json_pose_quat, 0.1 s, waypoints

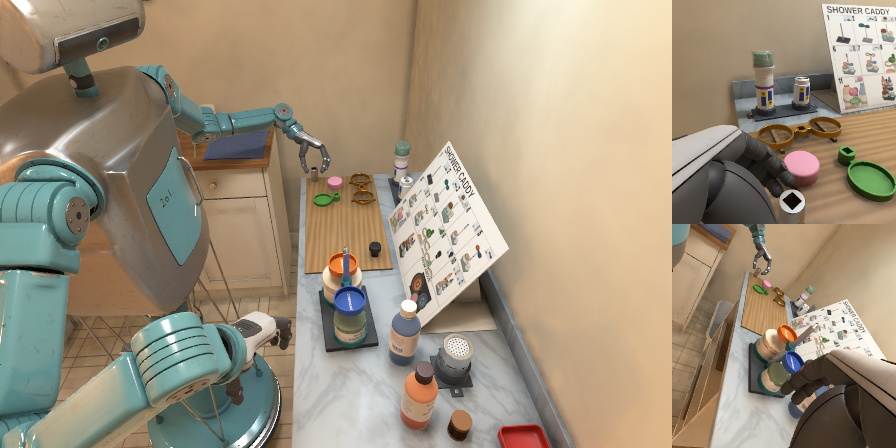R 334 -380 252, 0 0 -100, 50 86 0, 85, tips 15 -3 124, 22 97 125, 4 97 125. L 412 471 54, 0 -65 -76, -100 -1 0, 39, tips 15 -20 124, 21 -74 125, 4 -73 125. Base. Camera 448 -691 787, 2 76 -65, 100 -5 -3
{"right": {"position": [0.334, -0.380, 0.252], "rotation": [0.000, 0.260, 0.966, 0.002], "gripper": 0.085, "thumb": [0.015, -0.003, 0.124], "index": [0.022, 0.097, 0.125], "middle": [0.004, 0.097, 0.125]}, "left": {"position": [0.412, 0.471, 0.054], "rotation": [0.243, 0.667, -0.661, 0.244], "gripper": 0.039, "thumb": [0.015, -0.020, 0.124], "index": [0.021, -0.074, 0.125], "middle": [0.004, -0.073, 0.125]}, "base": [0.000, 0.000, 0.000]}

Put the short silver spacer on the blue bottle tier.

{"right": {"rotation": [0.001, 0.262, 0.965, 0.001], "index": [0.021, 0.097, 0.125]}, "left": {"position": [0.411, 0.471, 0.049], "rotation": [0.241, 0.669, -0.660, 0.242], "thumb": [0.014, -0.020, 0.124], "index": [0.021, -0.073, 0.126], "middle": [0.004, -0.074, 0.125]}}
